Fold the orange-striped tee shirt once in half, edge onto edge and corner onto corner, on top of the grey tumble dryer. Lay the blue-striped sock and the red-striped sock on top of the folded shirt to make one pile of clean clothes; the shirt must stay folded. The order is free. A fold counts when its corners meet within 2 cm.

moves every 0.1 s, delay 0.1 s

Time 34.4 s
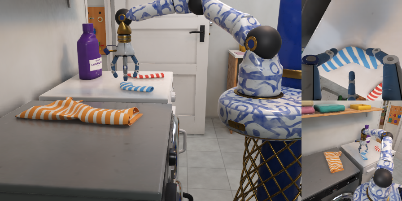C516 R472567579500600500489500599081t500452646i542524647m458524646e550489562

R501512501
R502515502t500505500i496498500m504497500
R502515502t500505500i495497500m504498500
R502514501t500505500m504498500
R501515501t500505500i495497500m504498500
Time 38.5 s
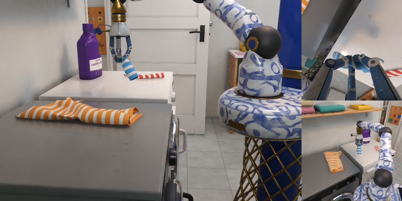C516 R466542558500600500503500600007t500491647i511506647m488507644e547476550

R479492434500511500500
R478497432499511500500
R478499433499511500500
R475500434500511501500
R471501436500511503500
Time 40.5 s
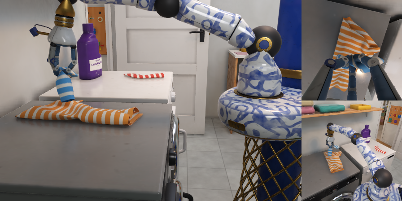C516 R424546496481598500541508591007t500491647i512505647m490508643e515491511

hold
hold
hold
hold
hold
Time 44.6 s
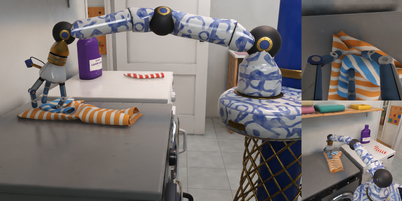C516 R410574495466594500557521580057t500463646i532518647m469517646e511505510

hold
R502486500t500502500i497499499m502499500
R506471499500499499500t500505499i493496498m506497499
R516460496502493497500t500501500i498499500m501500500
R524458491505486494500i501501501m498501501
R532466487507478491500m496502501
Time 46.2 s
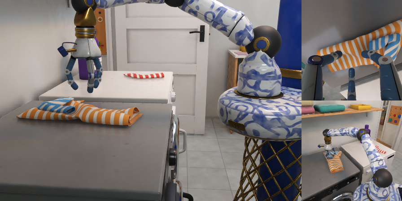C516 R454555476498600500443499582055t500464646i531518647m469518646e524480521

R540513484500465498500
R540513485500467498500
R537513486500468499500
R531511488500473499500
R525509490500479499500
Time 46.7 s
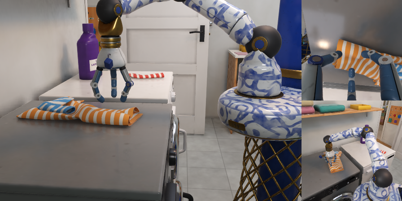C516 R475562468499600500406499535055t500464646i531518647m469518646e528477527

R514505494499488499500
hold
hold
R500500500
R501502500
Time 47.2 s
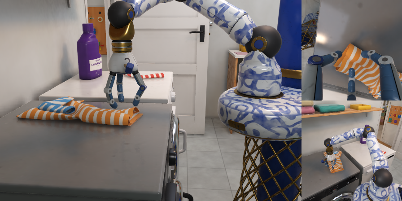C516 R480563466500600500402500521055t500464646i531518647m469518646e528477528

R500510500
R500518500
R500523500
R499523500
R500520500
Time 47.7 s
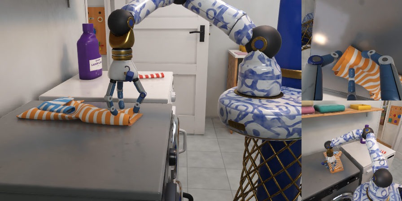C516 R480571466500600500402500521055t500464646i531518647m469518646e525481528

R500514499
R500507500
R500502500
hold
hold
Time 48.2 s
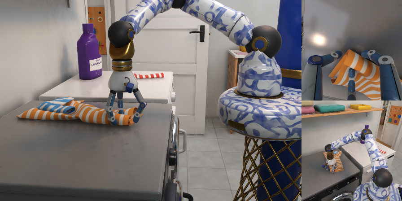C516 R480577466500600500402500521055t500464646i531518647m469518646e524483527

R500500500t500491500i491494500m508495500
Ri493496502m507496502
Ri492495501m508496501
Ri490494499m509495500
Ri489493498m511494499
Ri489493497m511494498
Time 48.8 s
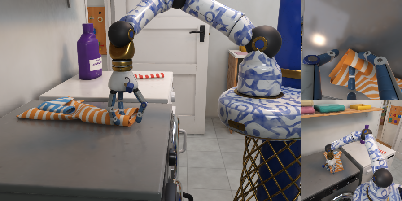C516 R480577466500600500402500521045t500456646i520512647m479512648e524483527

Ri489494497m511494497
Ri489494496m511493496
Ri489494496m511494496
Ri490495496m511494496
hold
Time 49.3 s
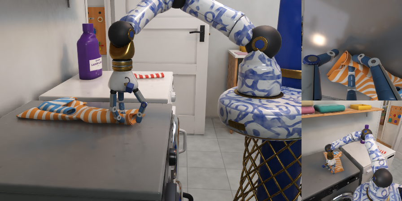C516 R480577466500600500402500521027t500456646i509502645m490504645e524483527

hold
hold
R500501495
R500502490
R500502487
R500502487
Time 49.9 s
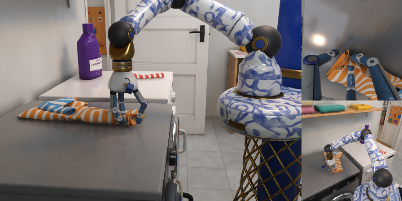C516 R480577463500600500402500521026t500456646i509501645m491503646e523484525

R500502488
R500502489
R500501493
hold
hold
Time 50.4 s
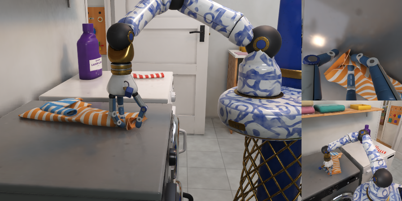C516 R480578458500600500402500521026t500456646i510500645m491503646e521484522

hold
Ri505508499m494506501
hold
Ri505508500m495505501
Ri509507502
Ri511507502
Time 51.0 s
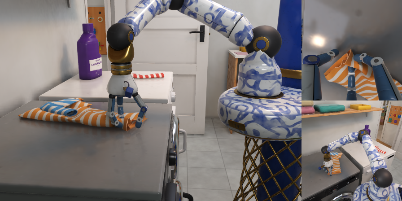C516 R480578458500600500402500521035t500456646i515508645m486508646e521484522

Ri511506501
Ri510506501
hold
hold
hold
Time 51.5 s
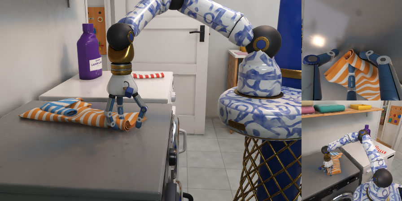C516 R480578458500600500402500521046t500455646i528516646m486508646e521484522

R500489500t500502500i499499500m487508500e502498502
R500478501t500508500
R502472508500502500500t500512500
R505472515500504500500t500502500i499500500m503499500
R508480525501507500500t500503499i491495497m514492497
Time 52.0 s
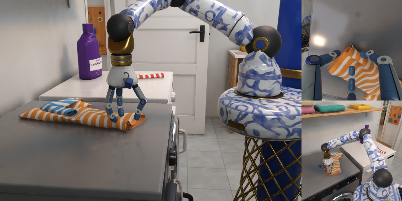C516 R480569460500600499403500523049t500464646i528516647m474515646e526479525

R509490532501509499500t500502500i499500500m498501500
R509496532500509499500t500504500
R508498530500508499500t500503501
R507499524500507500500t500503501
R505499518500505500500t500502500i501501500
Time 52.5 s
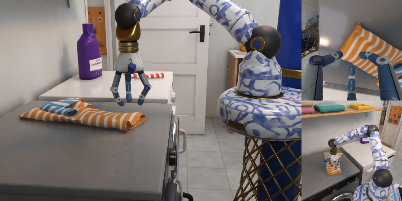C516 R485564476500600500407500537047t500467647i526515646m474515646e536473535

R503500510500503499500
hold
R500500500
hold
R500499503t500497500i503501500m497502500
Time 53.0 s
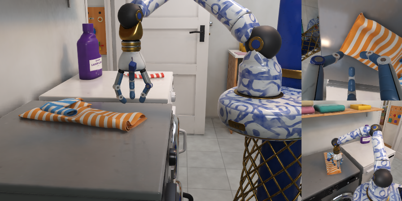C516 R486564480500600499409501541047t500469646i527516646m473516646e537473536

R500497518501501500500t500491500i508504500m492504500
R500495536501502500500t500486500i512507500m488507500e517499520
R500493552500503500500t500486500i513507500m488507500
R500492564500504500500i509505500
R500490569500505500500
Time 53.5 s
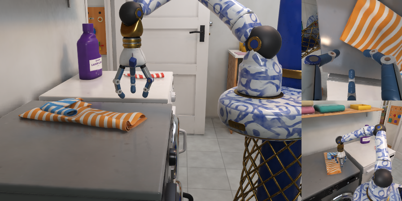C516 R486562497500600500410500544075t500454646i539522647m461523647e547472547

R500490571500505500500m498501500
R500491571501504500500
R500491572501504500500e525507521
R500492572501505500500e521509519
R500494572502505500500e517510515
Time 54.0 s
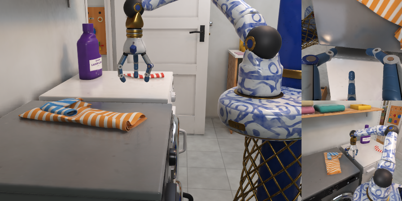C516 R486557535500600499414500551081t500451646i542524646m458524646e563475559

R500497572503505501500
R500500572503505502500
R499503572503505502500
R499506572504505503500
R499509571505504504500
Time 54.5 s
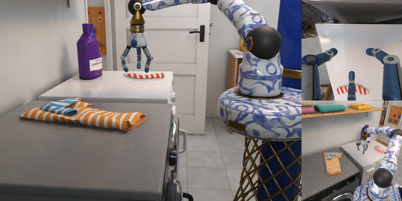C516 R486557574498600502419497559081t500451646i542524646m458524646e568482566

R500511571506504504500
R499512570506505504500
R499511569506505504500
R499511564506504504500
R498510557505504504500
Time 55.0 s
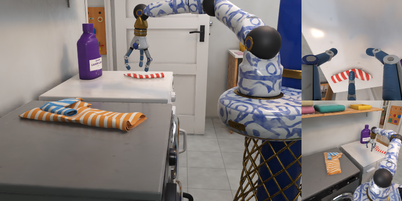C516 R486562612492599510425487565081t500451646i542524646m458524646e564495571

R498508550505503504500
R498507543505502503500
R498506534504502503500
R497505526503502502500
R498502515
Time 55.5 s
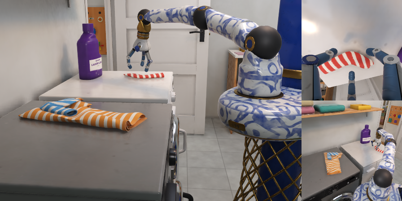C516 R486566635487598516429480567081t500451646i542524646m458524646e553507570

hold
hold
hold
hold
R499500500
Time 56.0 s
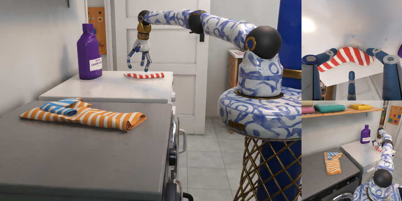C516 R486567638487598517429478567081t500451646i542524646m458524646e552508569

R499500500
hold
hold
hold
R501506502500501500500t500505500i495498500m504497500
R502513504
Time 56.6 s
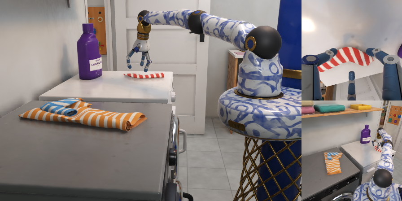C516 R486568638487598518430478568079t500452647i542524646m459524647e551509569

R503517505t500505500m504498500
R503516505t500505500i496497500m504498500
R503516505501501500500t500505500i496497500m504498500
R502515505t500505500i496497500m504498500
R501510503500501501500t500505500i496498500m504498500
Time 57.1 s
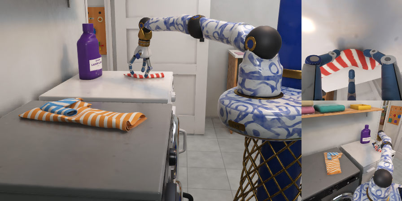C516 R487577641487597518430478568064t500460647i535520647m465520647e551514570

R500504501t500505500i496498500m504498500
R500501500500500500500t500505500i496498500m504498500
R500500500t500505500i496498500m504497500
R500500500t500505500i496498500m504497500
R500500500t500505500i496498500m504497500
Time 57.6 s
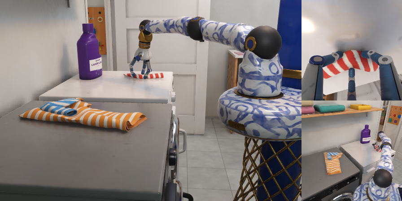C516 R487578641487597518431478569051t500468647i529517647m470517647e551515570

Rt500505500i496497500m504498500
R500501500t500505500i496497500m505498500
Rt500505500i496497500m505498500
Rt500505500i496498500m504498500
R500500500t500505500i496498500m504497500
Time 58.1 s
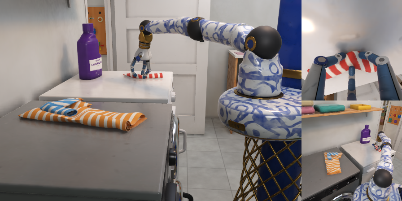C516 R487578641487597518431478569036t500476647i524513647m477514647e551515570

Rt500505500i496498500m504497500
Rt500505500i496498500m504497500
R500501500t500505500i496498500m505498500
Rt500505500i496498500m505498500
Rt500505500i496498500m505498500
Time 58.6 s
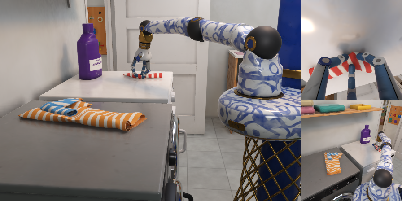C516 R487579641487597518431478569023t500483647i518511647m482510647e550515570

Rt500505500i496497500m505497500
R500500500t500505500i496497500m505497500
R500501500t500505500i495497500m505497500
Rt500505500i495498500m505496500
Rt500506500i495497500m506496499
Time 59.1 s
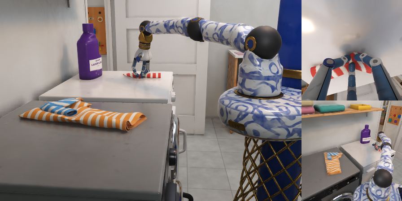C516 R487579641487597518431478569011t500489647i513507647m487508648e550515570

R500501500t500507499i494497499m507495498
Rt500508499i494496499m503498498
Rt500503498i493496498
Rt500504498i496498498m504496498
Rt500514492i484491490m517489490
R500499499t500524486i473484480m529482480
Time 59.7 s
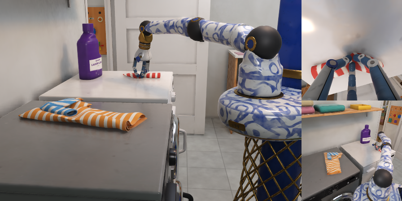C516 R487579641487597518431478569008t500492648i511507648m487508648e550515570

R499488495500498500500t500530480i467480471m535478470
R499474490500496499500t500527481i473484476
R500458485500493499500i475485477
R498446480501491499500m527479475
R498441472501487498500m525480475
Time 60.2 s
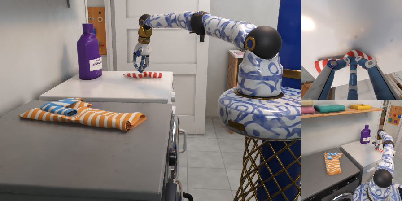C516 R487565636486597518426478563000t500495647i503502643m497507645e557503571

R497443462500483496500
R495453450500477494500
R494466440500473493500
R494481434499471493500m526479474
R493491431499469493500t500525482i477488480m523480477
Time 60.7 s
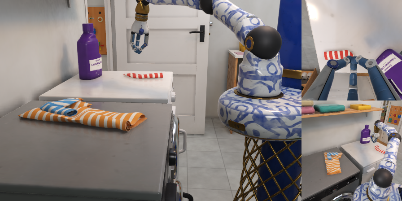C516 R484541612488598516406484530000t500494647i503502644m497508645e566484567

R493497431498469493500t500519488i484492488m516484486
R492499430498468493500t500512492i491497494m508489492
R492500431497468493500t500505497i499502500m499494498
R492500430497468493500t500503498i502503501m497495499
R492500430497469494500t500503498
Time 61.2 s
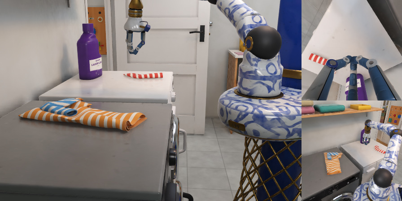C516 R481540575494599508404496473000t500493647i505503644m493507646e565478563

R493500430497469495500i501501500
R491500429496469496500
R489501429496471497500
R488503429497474497500e471506488
R487504429498476498500t500499500i505503502m497500501e467507484
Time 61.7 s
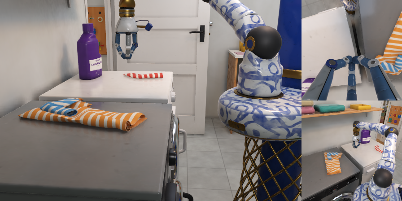C516 R476540537498600502432501427000t500493647i506506644m492505646e554478557

R485505430498479499500t500499500i503501502m499499501e465507479
R484506430498481499500t500501500i502501502
R484506433499484500500i500499501m501499501
R484506437499486500500i499498501m503498500
R486506444499488500500i498498500
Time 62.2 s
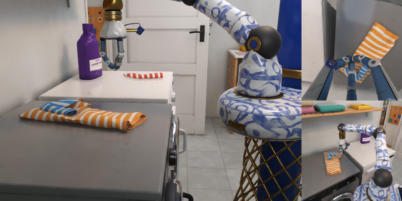C516 R468543500500600501462501407003t500493647i509507646m491505647e534481542

R487506451499489501500i497498500m504497500
R489504459499491501500t500502500i496497500
R491503466500492501500i496497500m503498499
R495502480t500504498i497498498m505497497
Rt500506497i495497497m507496496
